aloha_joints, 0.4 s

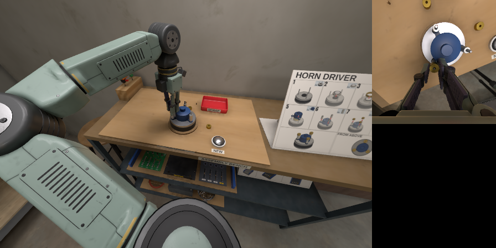R joints -69 115 71 105 61 99 -4, 653 67 117, 0 0 -100, -63 -78 0, 20. Torso joints 554. Base. Camera 238 1 436, 71 1 -70, 2 -100 0
[-1.198, 2.006, 1.245, 1.835, 1.058, 1.735, -0.078, 0.17, 0.554, 0.000, 0.000, 0.000]

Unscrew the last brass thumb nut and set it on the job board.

[-1.200, 2.013, 1.248, 1.838, 1.058, 1.730, -0.954, 0.09, 0.555, 0.000, 0.000, 0.000]
